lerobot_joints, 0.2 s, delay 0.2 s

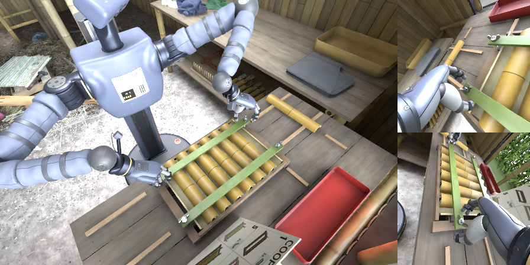R joints 88 53 -91 122 83 -51 7, 450 -94 867, 1 0 -100, 45 89 1, 60, tips 15 10 124, 23 85 126, 6 84 125, -10 41 65, -22 39 59. L joints -40 122 27 134 66 -84 131, 416 359 866, 0 0 -100, -47 -88 0, 60, tips 15 -9 124, 24 -84 125, 6 -84 125, -10 -40 66, -21 -40 58. Torso joints 580. Base. Camera 840 -104 1552, -55 29 -79, 54 84 -7
{"right_j1.pos": 87.8, "right_j2.pos": 52.9, "right_j3.pos": -91.1, "right_j4.pos": 121.7, "right_j5.pos": 82.8, "right_j6.pos": -51.2, "right_j7.pos": 7.2, "right_grip.pos": 62, "right_thumb_x.pos": 15.0, "right_thumb_y.pos": 9.6, "right_thumb_z.pos": 124.3, "right_index_x.pos": 23.4, "right_index_y.pos": 84.8, "right_index_z.pos": 125.6, "right_middle_x.pos": 6.2, "right_middle_y.pos": 83.7, "right_middle_z.pos": 125.2, "right_ring_x.pos": -9.9, "right_ring_y.pos": 40.6, "right_ring_z.pos": 65.2, "right_little_x.pos": -21.5, "right_little_y.pos": 39.1, "right_little_z.pos": 59.1, "left_j1.pos": -39.8, "left_j2.pos": 121.7, "left_j3.pos": 26.8, "left_j4.pos": 133.9, "left_j5.pos": 65.6, "left_j6.pos": -83.9, "left_j7.pos": 131.4, "left_grip.pos": 63, "left_thumb_x.pos": 15.2, "left_thumb_y.pos": -8.9, "left_thumb_z.pos": 124.1, "left_index_x.pos": 23.6, "left_index_y.pos": -84.5, "left_index_z.pos": 125.4, "left_middle_x.pos": 6.2, "left_middle_y.pos": -84.1, "left_middle_z.pos": 125.3, "left_ring_x.pos": -9.9, "left_ring_y.pos": -40.2, "left_ring_z.pos": 65.6, "left_little_x.pos": -21.4, "left_little_y.pos": -40.0, "left_little_z.pos": 58.1, "t1.pos": 580.1, "forward.pos": 0.0, "left.pos": 0.0, "turn_left.pos": 0.0}

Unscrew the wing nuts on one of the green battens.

{"right_j1.pos": 87.8, "right_j2.pos": 52.9, "right_j3.pos": -91.2, "right_j4.pos": 121.7, "right_j5.pos": 82.8, "right_j6.pos": -51.2, "right_j7.pos": 7.2, "right_grip.pos": 62, "right_thumb_x.pos": 15.0, "right_thumb_y.pos": 8.9, "right_thumb_z.pos": 124.3, "right_index_x.pos": 23.3, "right_index_y.pos": 84.5, "right_index_z.pos": 125.6, "right_middle_x.pos": 6.0, "right_middle_y.pos": 83.2, "right_middle_z.pos": 125.2, "right_ring_x.pos": -9.9, "right_ring_y.pos": 39.9, "right_ring_z.pos": 65.4, "right_little_x.pos": -21.3, "right_little_y.pos": 39.2, "right_little_z.pos": 59.4, "left_j1.pos": -39.8, "left_j2.pos": 121.5, "left_j3.pos": 26.6, "left_j4.pos": 130.1, "left_j5.pos": 65.7, "left_j6.pos": -82.3, "left_j7.pos": 127.9, "left_grip.pos": 62, "left_thumb_x.pos": 15.2, "left_thumb_y.pos": -9.5, "left_thumb_z.pos": 124.3, "left_index_x.pos": 23.5, "left_index_y.pos": -84.4, "left_index_z.pos": 125.6, "left_middle_x.pos": 6.3, "left_middle_y.pos": -84.1, "left_middle_z.pos": 125.3, "left_ring_x.pos": -9.9, "left_ring_y.pos": -40.0, "left_ring_z.pos": 65.8, "left_little_x.pos": -21.4, "left_little_y.pos": -39.0, "left_little_z.pos": 59.1, "t1.pos": 580.1, "forward.pos": 0.0, "left.pos": 0.0, "turn_left.pos": 0.0}
